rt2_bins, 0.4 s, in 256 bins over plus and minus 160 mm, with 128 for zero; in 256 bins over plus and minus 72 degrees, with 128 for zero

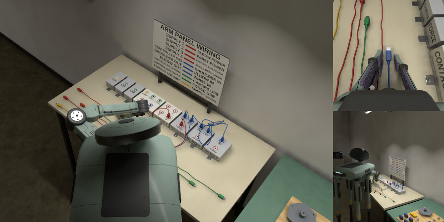R 700 58 30, 45 47 -76, 73 -69 0, 28. Base. Camera -662 -54 1586, 66 -7 -74, -5 -100 6

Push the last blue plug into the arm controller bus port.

0 128 128 128 128 128 128 254 128 128 128
